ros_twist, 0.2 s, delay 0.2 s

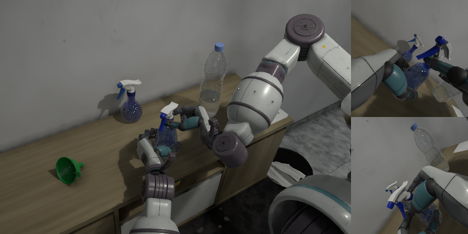R 668 184 168, 74 60 -28, 62 -78 -4, 17, tips 20 29 153, 24 75 155, 9 56 79. L 667 202 71, 41 -86 -30, -90 -43 0, 74, tips 21 -9 154, 30 -101 155, 6 -107 155. Camera 30 639 889, 59 -44 -68, -54 -84 7

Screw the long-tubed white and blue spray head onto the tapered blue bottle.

right_twist: {linear: {x: -0.004, y: 0.000, z: -0.009}, angular: {x: 0.23, y: -0.37, z: -0.03}}
right_gripper: {position: 0.003}
right_thumb: {thumb_x: 0.003, thumb_y: -0.015, thumb_z: 0.005}
right_index: {index_x: -0.003, index_y: 0.015, index_z: 0.005}
right_middle: {middle_x: 0.000, middle_y: 0.000, middle_z: 0.000}
left_twist: {linear: {x: 0.000, y: 0.000, z: 0.000}, angular: {x: 0.00, y: 0.00, z: 0.00}}
left_gripper: {position: 0.060}
left_thumb: {thumb_x: 0.000, thumb_y: 0.000, thumb_z: 0.000}
left_index: {index_x: 0.000, index_y: 0.000, index_z: 0.000}
left_middle: {middle_x: 0.000, middle_y: 0.000, middle_z: 0.000}
